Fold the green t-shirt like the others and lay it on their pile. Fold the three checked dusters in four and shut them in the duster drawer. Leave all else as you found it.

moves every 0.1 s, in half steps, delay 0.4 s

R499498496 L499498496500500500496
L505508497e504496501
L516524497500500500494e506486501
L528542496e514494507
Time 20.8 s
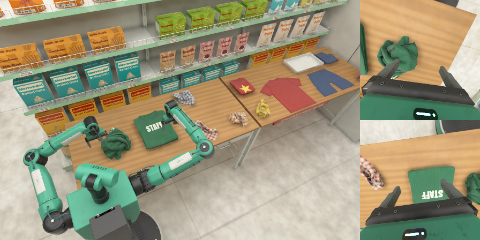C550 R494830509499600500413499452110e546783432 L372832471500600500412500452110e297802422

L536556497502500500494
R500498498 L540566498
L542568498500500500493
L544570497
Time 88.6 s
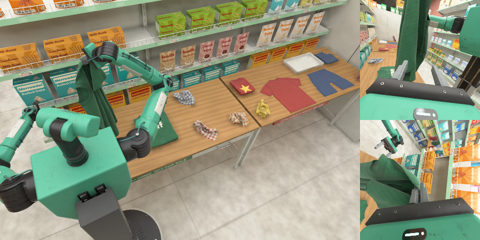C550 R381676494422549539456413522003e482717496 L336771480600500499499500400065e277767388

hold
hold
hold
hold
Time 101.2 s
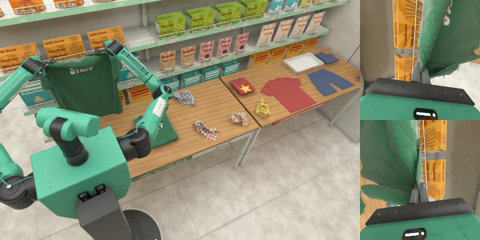C550 R387719574453557567467418546003e482735495 L303719533476557579516582445003e278710408

hold
hold
hold
hold
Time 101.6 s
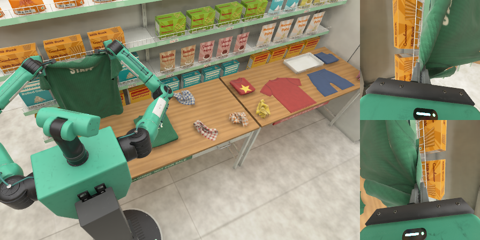C550 R387718574453556567467417546003e482735495 L303719533476557579516582445003e278710408

hold
hold
hold
hold
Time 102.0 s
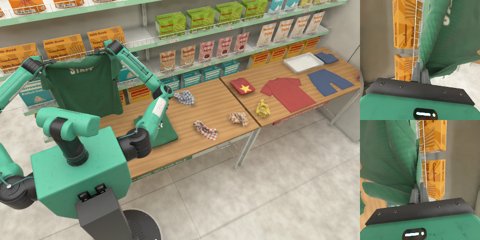C550 R387718574453557567467417546003e482735495 L303719533476557579516582445003e278710408

hold
hold
hold
hold
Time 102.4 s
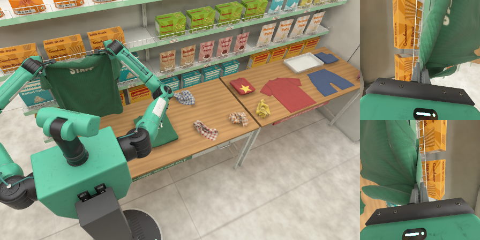C550 R387718574452557567467417546003e482735495 L303719533476557579516582445003e278710408

hold
hold
hold
hold
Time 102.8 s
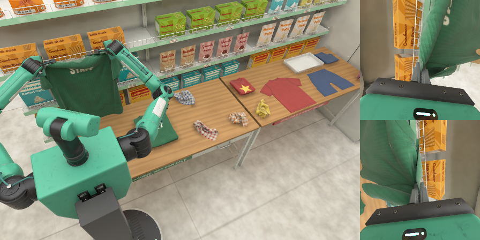C550 R387719574452557567467417546003e482735495 L303719533476557579516582445003e278710408

hold
hold
hold
hold
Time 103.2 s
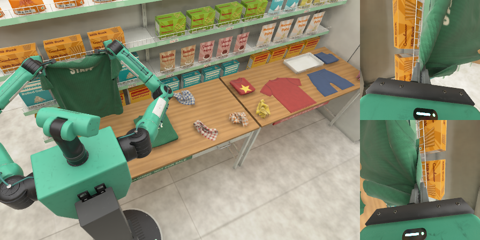C550 R387719574453557567467417546003e482735495 L303719533476557579516582445003e278710408

hold
hold
hold
hold
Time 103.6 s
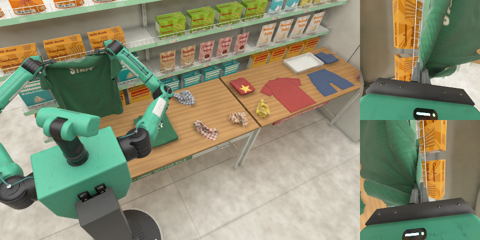C550 R387718574453557567467417546003e482735495 L303719533476557579516582445003e278710408

hold
hold
hold
hold
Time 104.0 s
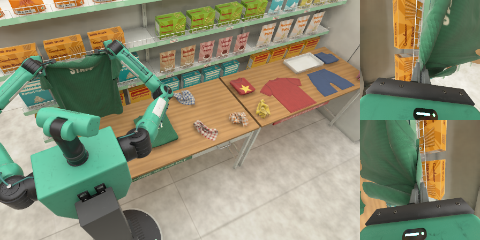C550 R387718574453557567467417546003e482735495 L303719533476557579516582445003e278710408

hold
hold
hold
hold
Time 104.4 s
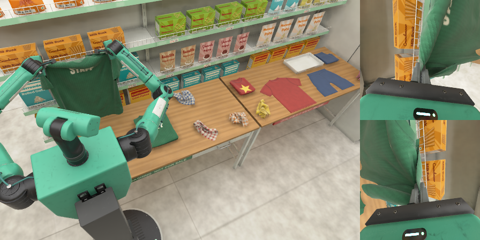C550 R387718574452557567467417546003e482735495 L303719533476557579516582445003e278710408

hold
hold
hold
hold
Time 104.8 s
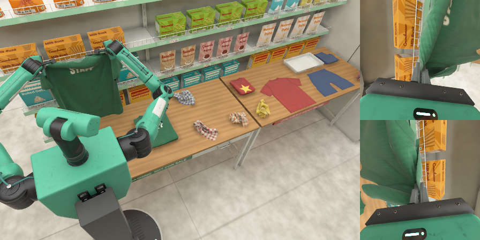C550 R387718574452557567467417546003e482735495 L303719533476557579516582445003e278710408

hold
hold
hold
hold
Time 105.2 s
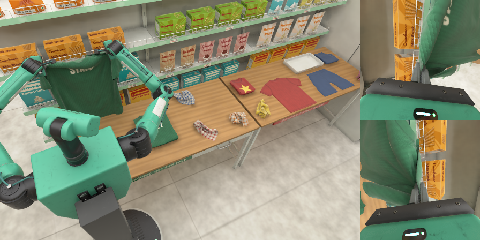C550 R387718574452557567467417546003e482735495 L303719533476557579516582445003e278710408

hold
hold
hold
hold
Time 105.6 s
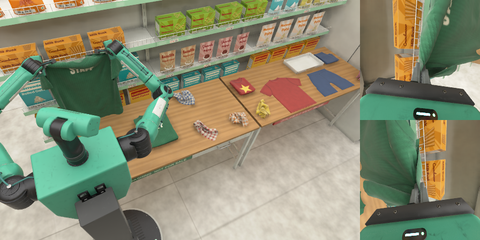C550 R387718574453557567467417546003e482735495 L303719533476557579516582445003e278710408

hold
hold
hold
hold
hold
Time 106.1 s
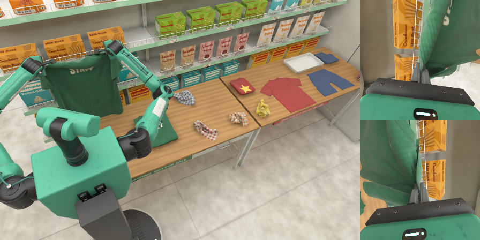C550 R387718574452557567467417546003e482735495 L303719533476557579516582445003e278710408

hold
hold
hold
hold
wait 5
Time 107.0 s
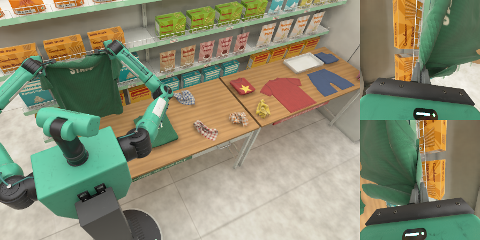C550 R387718574452557567467417546003e482735495 L303719533476557579516582445003e278710408

hold
hold
hold
hold
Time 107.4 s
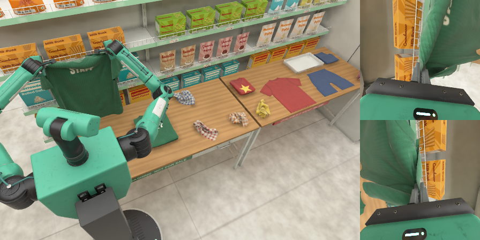C550 R387718574452557567467417546003e482735495 L303719533476557579516582445003e278710408

hold
R495498495 L497496495 B500499500
R490498492 L492496491 B500497499
R488496490 L487498488 B500495499
R485496489 L485498487 B500494498
R479498488 L481498485 B500492498
R475498485 L476498482500498500500 B500490497
R470496484500498500500 L472498481 B500489497
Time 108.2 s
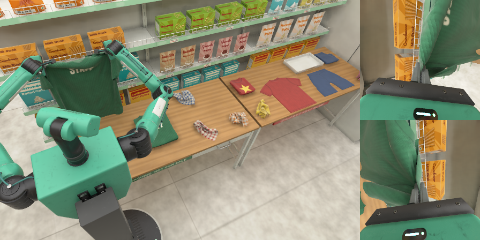C550 R387719573453557568467418546003e482735495 L303719533476557579516582445003e278710408

R470496484 L471496479 B500488496
R466498482 L467496476500498500500 B500486496
R464498481500498500500 L464498475 B500485496
R461498479e469494506 L464498475 B500485496
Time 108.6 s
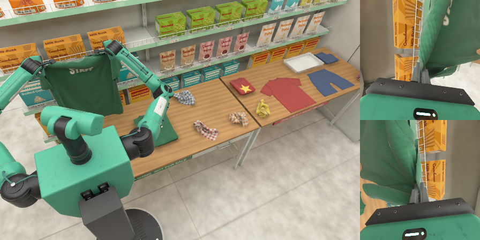C550 R387719573453557568468417546003e483735497 L303719533476557579516582445003e279710407

R459496480502498500500 L462498475500498500500 B500484496
R459496478 L460498473 B500484496
R459498478500498500500 L460498473 B500484496
R459498478 L462498473500498502500 B500484495
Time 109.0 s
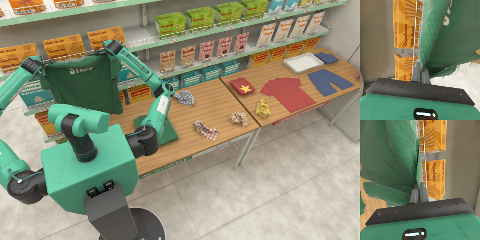C550 R387719573453557567468418546003e484735500 L303719533476557578516582445003e280711407

R459496478500498500500 L462496473e485498478 B500483495
R462498481 L464498475500498500500e485498478 B500484496
R464498483500498500500 L465496476 B500485496
R464496481 L467496478 B500486496
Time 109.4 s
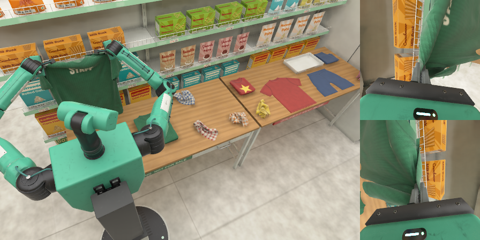C550 R387719573453556568467417546003e486734503 L303719533477557578516582445003e282712406

R467498480 L467498478500498500500 B500487496
R470496484 L471498479 B500488497
R475496487500498500500 L476498482 B500490497
R479496488 L481498485 B500491498
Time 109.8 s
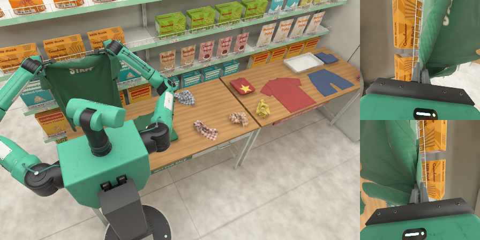C550 R387719574453557568467418546003e488734506 L303719533476557578516582445003e285712405

R483498487 L483498487 B500493498
R486498491e488494500 L487498488 B500494499
R493498493 L492496491502498500500 B500496499
R497496495 L496496493
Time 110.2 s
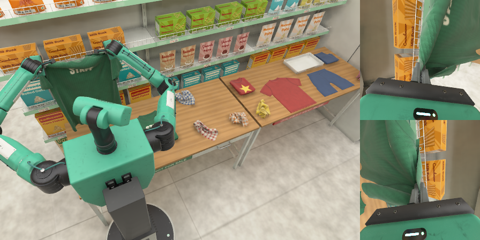C550 R387719574453557568467418546003e488734508 L303719533476558578516582445003e287712405

L501498496500500502500
hold
hold
hold
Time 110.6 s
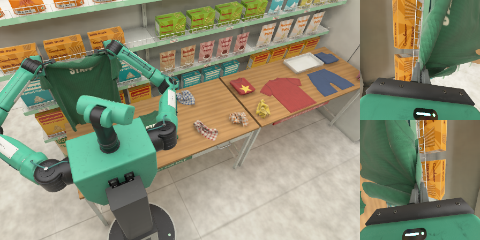C550 R387718574453557568467418546003e489733509 L303719533477557579516582445003e289713404

hold
hold
hold
hold
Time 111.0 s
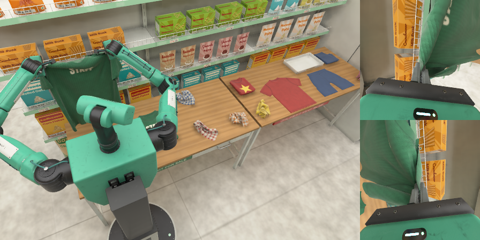C550 R387719573453557568467418547003e489733509 L303720533476557579516582445003e289713404

hold
hold
hold
hold
hold
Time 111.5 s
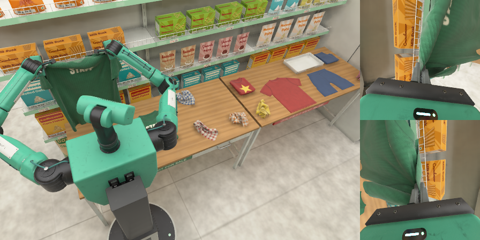C550 R387719573453557568467418547003e489733509 L303719533476557579516582445003e289713404

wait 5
R502498498 L502498498
R499502504 L497504505
R495510515500502502500 L493508516502500500500
R491518526 L489514527504498497500
R486522533501502504500 L484518534
R487522537 L483522536504498497500
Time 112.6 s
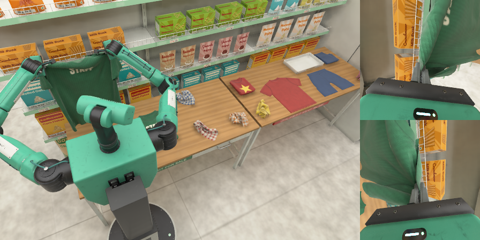C550 R387719573453557568467418547003e489733509 L303719533476557579516582445003e289713404

R487520537499502504500 L484520534
R487520535499502504500 L484518534504500499500
R486520533501502504500 L484518534504498499500
R486520533501502504500e471498498 L484520534504498497500
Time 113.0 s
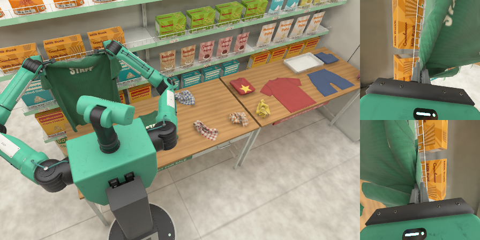C550 R385722578453556568469417547003e486734509 L301722538476557579517582446003e291715408

R485520536501502504500e469496498 L482520534504498497500
R487522537501502504500e467498496 L482522534
R487522535501502504500 L484522534504498499500
R490516531501502504500 L485516529
